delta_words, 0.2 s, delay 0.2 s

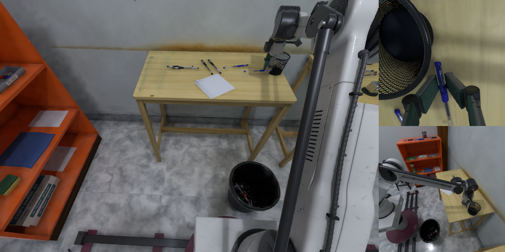R 409 509 776, 3 100 0, 1 0 -100, 10. Base. Camera 1299, 0 79 61, 100 0 0

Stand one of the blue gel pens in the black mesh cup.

R right 10 up 104 near 11 tipaway 1 ccw 1 tipright 14 close 10 B500500500
